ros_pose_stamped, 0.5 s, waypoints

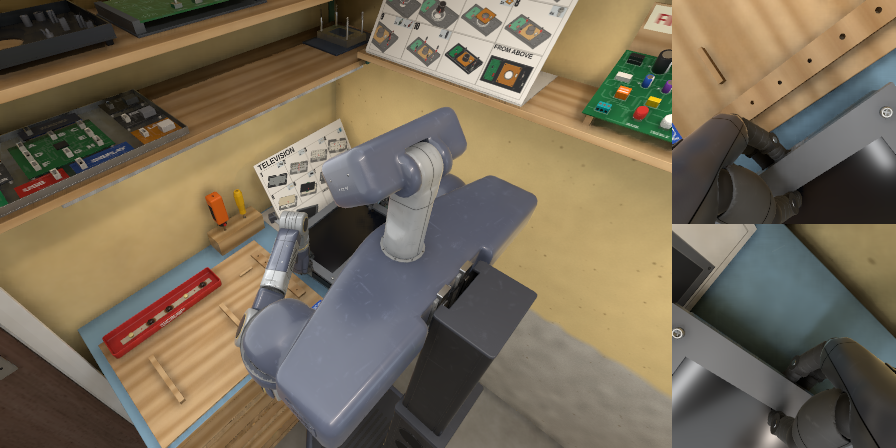R 459 -483 867, -4 75 -65, 3 -65 -76, 6, tips 16 39 122, 23 61 124, 5 59 124, -10 43 56, -22 42 51. L 439 -142 876, 3 -68 -73, 4 -73 68, 8, tips 15 -35 124, 24 -59 125, 6 -57 124, -10 -44 56, -22 -41 51. Base. Camera -152 334 1828, 49 -50 -72, -72 -70 -1
right_pose: {position: {x: 0.4590, y: -0.4833, z: 0.8672}, orientation: {x: -0.909, y: -0.024, z: 0.011, w: 0.415}}
right_gripper: {position: 0.0056}
right_thumb: {thumb_x: 0.0157, thumb_y: 0.0392, thumb_z: 0.1223}
right_index: {index_x: 0.0230, index_y: 0.0605, index_z: 0.1244}
right_middle: {middle_x: 0.0047, middle_y: 0.0589, middle_z: 0.1245}
right_ring: {ring_x: -0.0098, ring_y: 0.0430, ring_z: 0.0561}
right_little: {little_x: -0.0217, little_y: 0.0417, little_z: 0.0506}
left_pose: {position: {x: 0.4395, y: -0.1418, z: 0.8760}, orientation: {x: 0.931, y: 0.025, z: 0.008, w: 0.364}}
left_gripper: {position: 0.0083}
left_thumb: {thumb_x: 0.0150, thumb_y: -0.0348, thumb_z: 0.1235}
left_index: {index_x: 0.0236, index_y: -0.0589, index_z: 0.1247}
left_middle: {middle_x: 0.0059, middle_y: -0.0575, middle_z: 0.1239}
left_ring: {ring_x: -0.0099, ring_y: -0.0435, ring_z: 0.0557}
left_little: {little_x: -0.0223, little_y: -0.0415, little_z: 0.0507}
base: {forward: 0.0000, left: 0.0000, turn_left: 0.000}

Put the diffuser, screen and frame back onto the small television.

right_pose: {position: {x: 0.4593, y: -0.4827, z: 0.8630}, orientation: {x: -0.913, y: -0.018, z: 0.028, w: 0.407}}
right_gripper: {position: 0.0000}
right_thumb: {thumb_x: 0.0193, thumb_y: 0.0536, thumb_z: 0.1169}
right_index: {index_x: 0.0222, index_y: 0.0511, index_z: 0.1214}
right_middle: {middle_x: 0.0048, middle_y: 0.0472, middle_z: 0.1177}
right_ring: {ring_x: -0.0100, ring_y: 0.0428, ring_z: 0.0559}
right_little: {little_x: -0.0213, little_y: 0.0417, little_z: 0.0505}
left_pose: {position: {x: 0.4411, y: -0.1395, z: 0.8668}, orientation: {x: 0.931, y: 0.032, z: -0.008, w: 0.364}}
left_gripper: {position: 0.0003}
left_thumb: {thumb_x: 0.0183, thumb_y: -0.0558, thumb_z: 0.1155}
left_index: {index_x: 0.0206, index_y: -0.0430, index_z: 0.1187}
left_middle: {middle_x: 0.0055, middle_y: -0.0493, middle_z: 0.1193}
left_ring: {ring_x: -0.0100, ring_y: -0.0437, ring_z: 0.0554}
left_little: {little_x: -0.0221, little_y: -0.0415, little_z: 0.0508}
